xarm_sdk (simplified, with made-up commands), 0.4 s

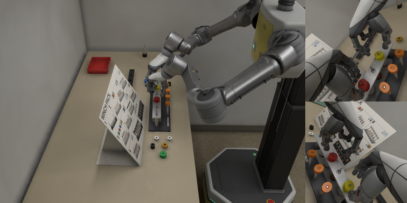R 599 -77 128, 0 0 -100, 86 51 0, 40, tips 14 23 134, 25 79 135, 7 80 135, -11 44 71. L 598 35 128, 0 0 -100, -87 50 0, 41, tips 14 -22 134, 25 -80 135, 7 -80 135, -11 -44 72. Base. Camera 582 1278 988, 3 -80 -59, -100 -3 0
right.set_servo_cartesian([598.5, -76.5, 128.1, -179.9, 0.0, 120.4])
right.set_gripper_position(331)
right.move_thumb(14.0, 22.6, 133.8)
right.move_index(25.5, 78.8, 135.2)
right.move_middle(6.7, 79.6, 135.0)
right.move_ring(-10.7, 43.5, 71.5)
left.set_servo_cartesian([598.2, 34.6, 127.9, 179.9, 0.0, -120.1])
left.set_gripper_position(336)
left.move_thumb(13.9, -22.3, 134.1)
left.move_index(25.4, -79.6, 135.5)
left.move_middle(6.9, -79.6, 135.3)
left.move_ring(-10.9, -43.5, 71.6)
base.move(0.0, 0.0, 0.0)

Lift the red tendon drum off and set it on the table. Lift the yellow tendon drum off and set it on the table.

right.set_servo_cartesian([598.8, -76.6, 93.7, -180.0, 0.0, 120.3])
right.set_gripper_position(264)
right.move_thumb(15.0, 26.6, 133.8)
right.move_index(25.5, 74.7, 135.2)
right.move_middle(6.7, 75.6, 135.0)
right.move_ring(-10.7, 43.5, 71.6)
left.set_servo_cartesian([598.5, 35.0, 93.8, 180.0, -0.1, -120.1])
left.set_gripper_position(250)
left.move_thumb(14.9, -27.3, 134.0)
left.move_index(25.4, -73.5, 135.5)
left.move_middle(6.9, -73.4, 135.4)
left.move_ring(-10.9, -43.6, 71.7)
base.move(0.0, 0.2, 0.0)
